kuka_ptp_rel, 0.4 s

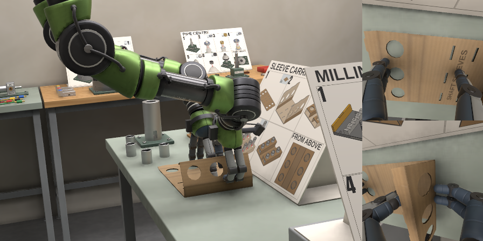R joints 7 6 67 55 -80 76, 480 -144 883, 3 24 -97, -11 -96 -24, 42, tips 0 -32 130, 12 28 130, -12 28 130. L joints -22 15 57 42 -66 89, 486 -12 866, 2 1 -100, -12 -99 -1, 126, tips 0 76 145, 12 -74 147, -12 -74 147. Torso joints 845. Base. Camera -78 -1244 1284, 37 90 -21, 92 -39 -6

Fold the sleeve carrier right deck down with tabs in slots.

R: PTP_REL {A1 1.13, A2 0.02, A3 -0.07, A4 0.51, A5 -1.06, A6 -0.72}
R: GRIP(43.7)
R: SET_thumb({thumb_x 0.0, thumb_y -0.9, thumb_z 0.0})
R: SET_index({index_x 0.0, index_y 4.2, index_z 1.0})
R: SET_middle({middle_x 0.0, middle_y 3.7, middle_z 0.6})
L: GRIP(117.9)
L: SET_thumb({thumb_x 0.0, thumb_y -0.9, thumb_z 1.1})
